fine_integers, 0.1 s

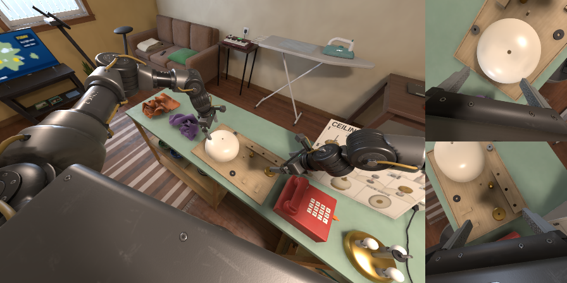R 508 -141 164, 34 37 -87, 83 -56 9, 110. L 600 219 133, 15 -23 -96, -99 -9 -13, 110. Base. Head 22 53. Camera 119 28 701, 56 23 -80, 37 -93 0
50842,-14058,16426,-25315,-13864,-7323,10966,59993,21949,13322,22286,-20764,4069,10994,0,0,0,3811,9207

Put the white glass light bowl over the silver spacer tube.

52321,-8267,14755,-25060,-15393,-5695,10966,61291,24641,11048,18995,-23113,2314,10994,7,0,3,3819,9203
